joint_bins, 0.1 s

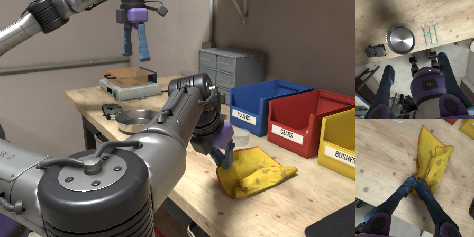R joints 90 66 -85 110 75 -65 31, 555 -313 60, 52 15 -84, 28 -96 0, 1. L joints 116 8 -86 64 -69 108 -120, 513 33 253, 0 0 -100, 0 -100 0, 100. Torso joints 173. Camera 133 -799 391, 50 80 -34, 85 -53 -1

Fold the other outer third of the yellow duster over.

128 127 128 131 119 122 146 4 128 128 128 128 128 128 128 255 128
